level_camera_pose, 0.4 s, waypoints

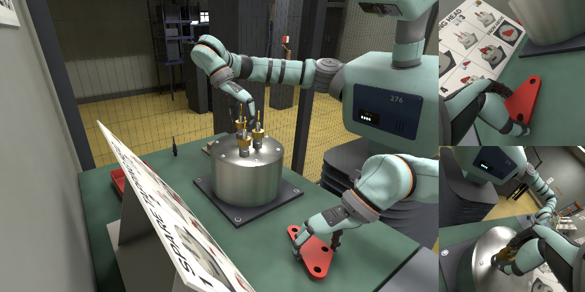R 53 240 629, 0 100 0, 81 0 -59, 27, tips 13 18 105, 17 58 106, 4 57 106. L 185 412 347, -1 100 3, 99 0 12, 64, tips 13 -3 105, 18 -79 105, 3 -79 105. Base. Camera 429, -1 44 90, 100 3 0
R513560407500600500581500441027t500500500i500500500m500500500 L546603337499600503599500512064t500500500i500500500m500500500 B500500500

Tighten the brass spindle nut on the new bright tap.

R513560407500600501524501403009t501519495i500491497m500495498 L546603337499600503599500512048t502467495i499522499m500511499
